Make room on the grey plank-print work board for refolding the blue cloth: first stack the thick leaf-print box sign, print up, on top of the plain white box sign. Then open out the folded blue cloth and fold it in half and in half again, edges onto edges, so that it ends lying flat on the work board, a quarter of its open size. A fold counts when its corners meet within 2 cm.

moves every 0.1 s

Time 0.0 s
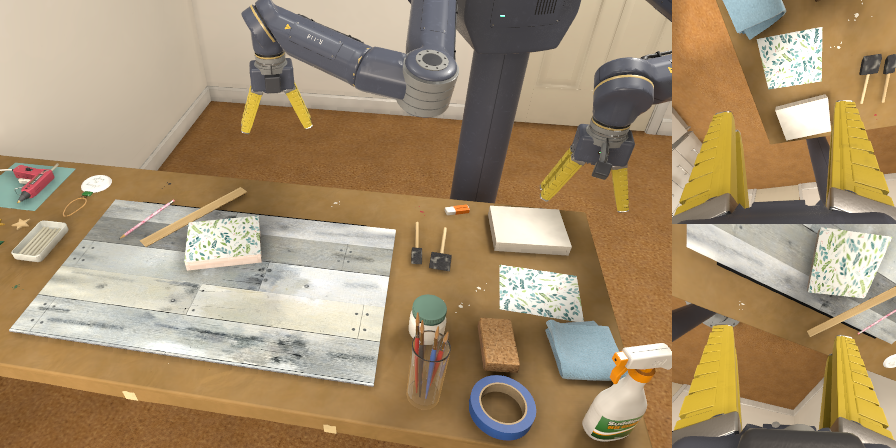C540 R465649514500600500401500487110e541605476 L620657453500600500404500528110e696596493

hold
hold
R498500501501499501500
R494500503501498502500
R489500504502497502500
R485499507503496503500
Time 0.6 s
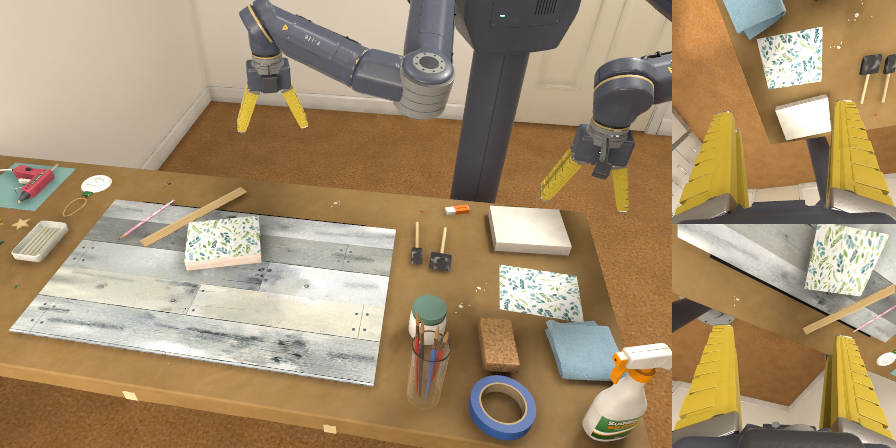C540 R462649515497600502401498483110e540606477 L620657453500600500404500528110e696596493

R481499509505495505500
R477498510506494507500
R473497511507493507500
R469495514508492508500
R465493515509490509500
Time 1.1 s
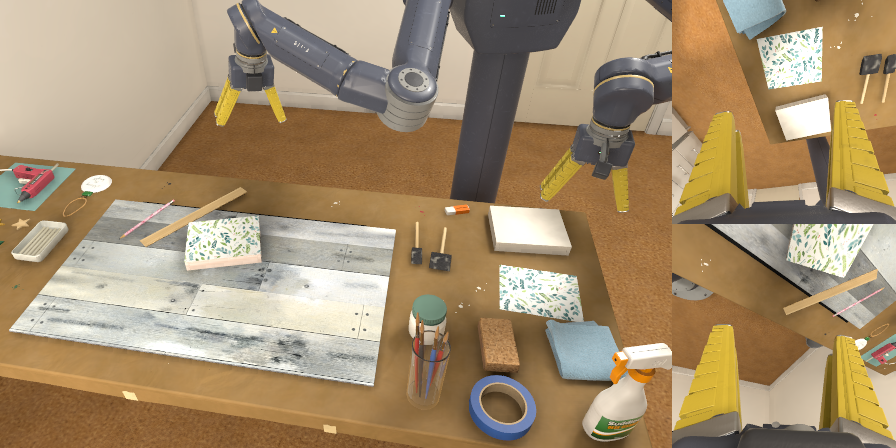C540 R447647522484598514405489469110e533615481 L620657453500600500404500528110e696596493

R462491515511489510500e483520512
R459489516512488510500e481522514
R457486516513487511500e479525517
R454482516515486511500
R453479514517485511500
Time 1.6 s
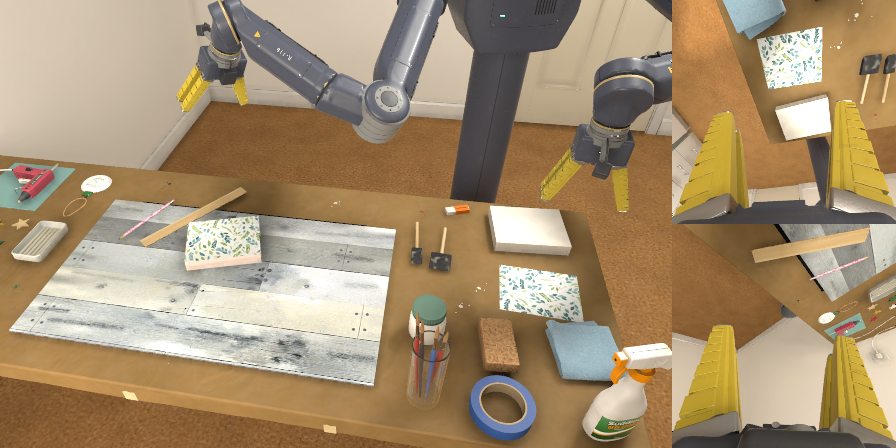C540 R424639530461587531419484444110e522626488 L620657453500600500404500528110e696596493

R452476513519484512500
R451472510521484512500
R451469507522483512500
R451466503524482511500e471526533
R453464499526482511500e470524537
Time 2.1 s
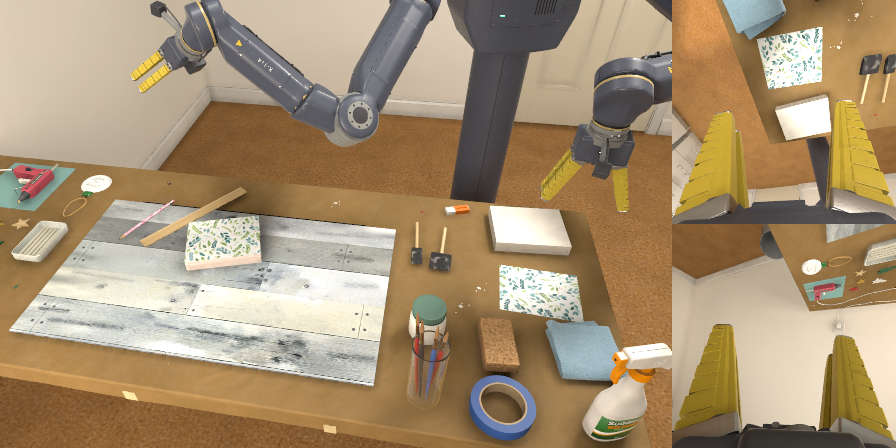C540 R398623534434560546442499418110e507639503 L620657453500600500404500528110e696596493

R454464494527482511500e470521538
R456463489529481510500e470518539
R459464483530481509500e470515540
R462465478532482509500e470512542
R464469473533482509500e470509543
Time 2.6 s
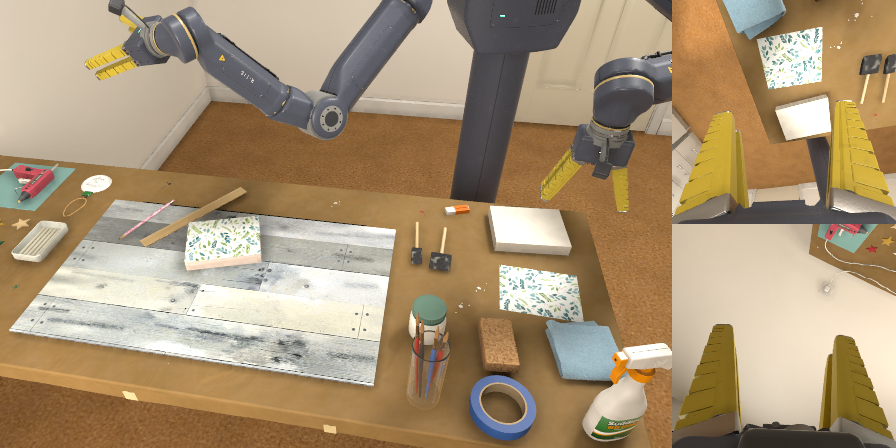C540 R375603525413521544468541415110e490646523 L620657453500600500404500528110e696596493

R467473468534482508500e470505543
R471478465535483507500e471501543
R474485463535483506500e472498542
R476491461536484506500e472494542
R478497460536485506500e473490540
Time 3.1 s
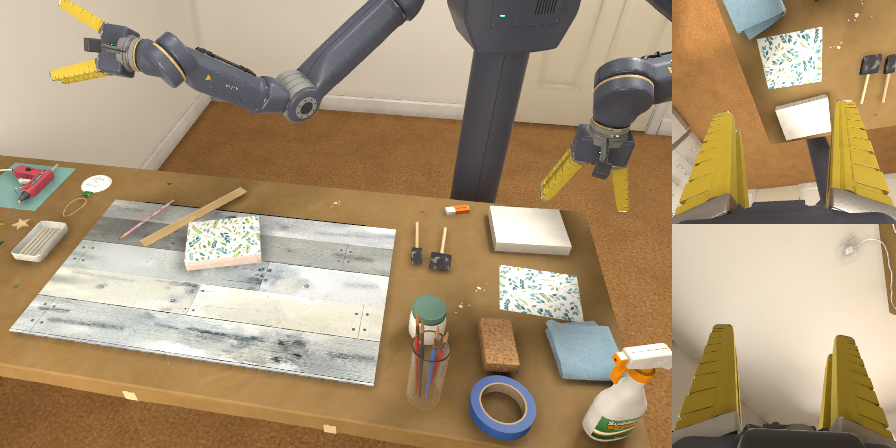C540 R361595506403489520480585450110e474645544 L620657453500600500404500528110e696596493

R480504462536486505500e475487537
R482511464536487504500e476484536
R484516467536488504500e477481533
R484520471536489504500e479479531
R484523476535489503500e480477527
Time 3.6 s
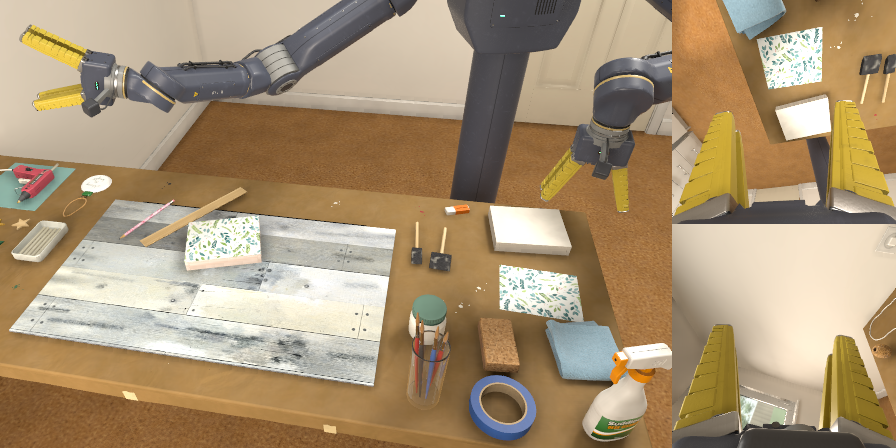C540 R351602488403478488477597510110e462635560 L620657453500600500404500528110e696596493

R485526481533490503500e482475524
R486527486532492503500e483474521
R485528491532493502500e485473518
R485527495530493502500e487473515
R485525499529494502500e488474512
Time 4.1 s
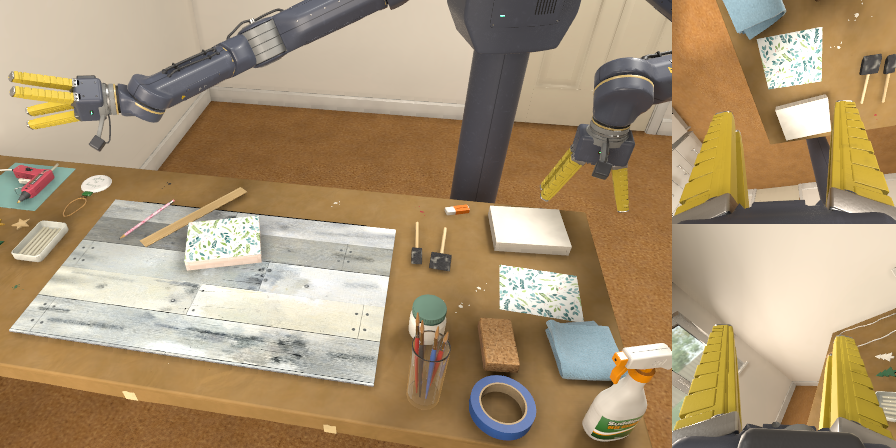C540 R343616483408486464467575557110e453622570 L620657453500600500404500528110e696596493

R486523503528495503500e489474509
R486521505526495503500e491474507
R486519507524496502500e492476504
R487515508522497502500e493476502
R488512509520497502500
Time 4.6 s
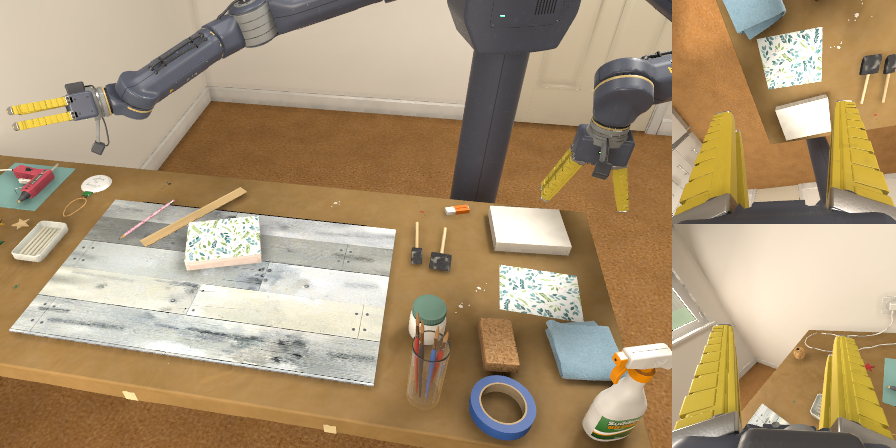C540 R336626486411499454458540581110e449609573 L620657453500600500404500528110e696596493

R488510510519497502500
R489508510518498502500
R490506509516498502500
R492503507514498502500
R493503507512498502500
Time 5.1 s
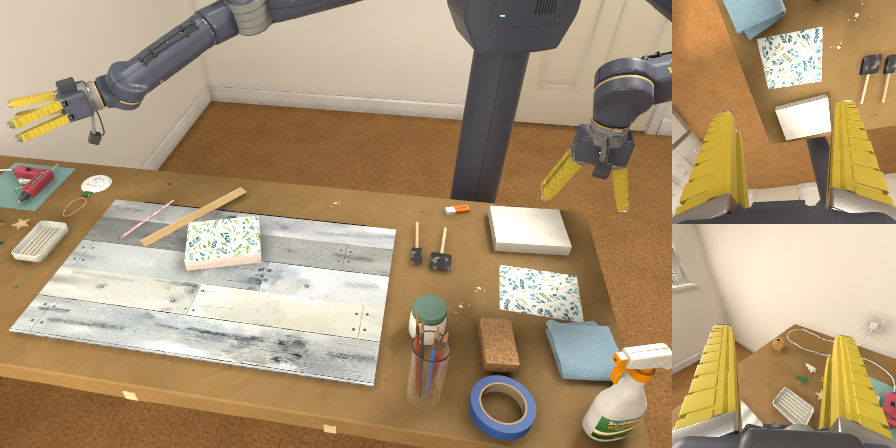C540 R331630491413509452453512587110e447601572 L620657453500600500404500528110e696596493

R493501506511499501500
R494501506509499501500
R496500504507499501500
R497501504505500501500
R498500502504500501500
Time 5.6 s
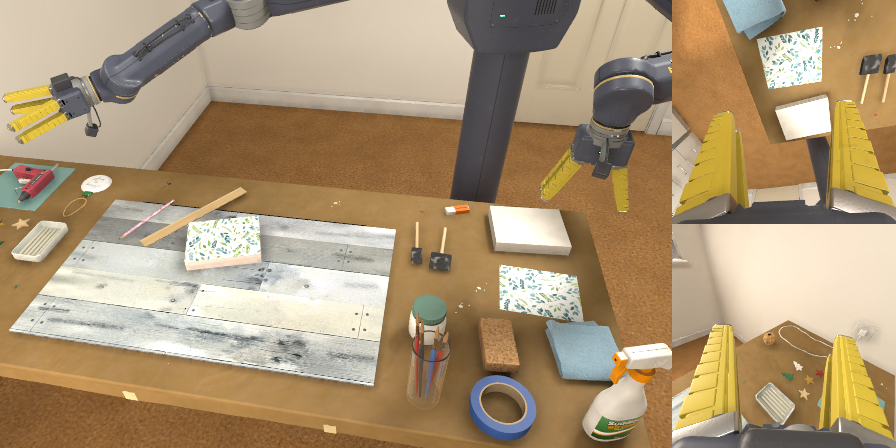C540 R329630493413514452451499587110e447596570 L620657453500600500404500528110e696596493

hold
hold
hold
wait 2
R501501498501499500500
R502503496503498500500
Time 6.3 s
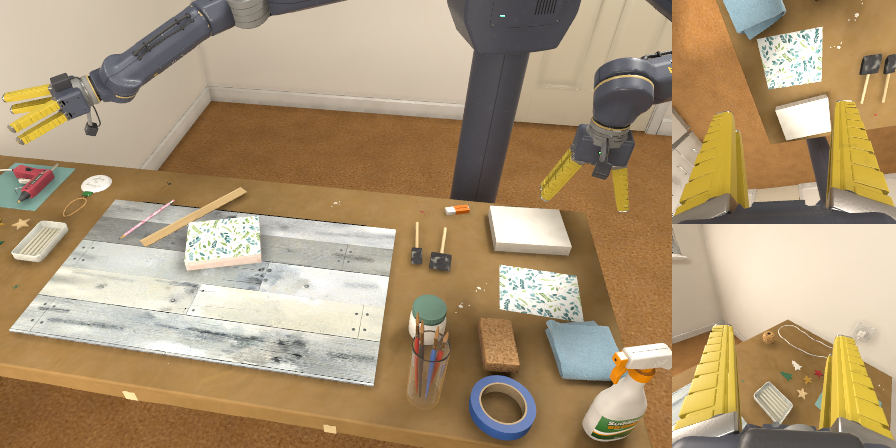C540 R329631493414515451450496587110e446596570 L620657453500600500404500528110e696596493

R504506493504497500500
R507508491505495500500
R509511489507494500500
R511513486509493501500
R514514483510491501500
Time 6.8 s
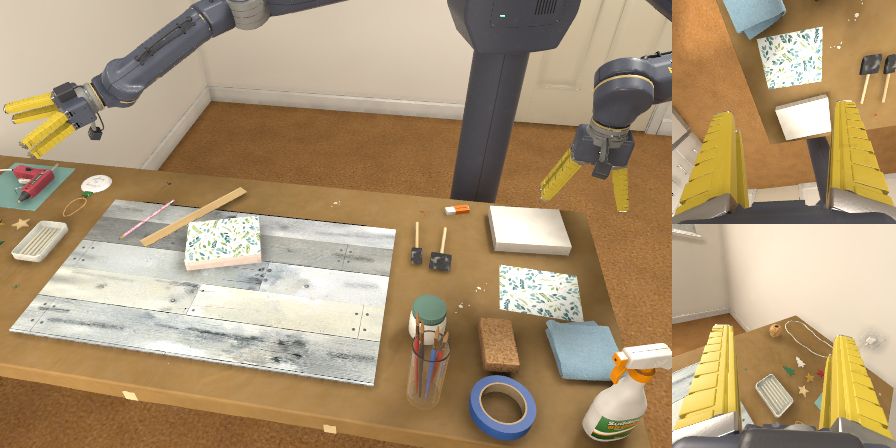C540 R334636486419521445442485580110e447596568 L620657453500600500404500528110e696596493

R516517482512490501500
R518520482513488501500
R521521479514487502500
R523524480515486502500
R526524479516485502500
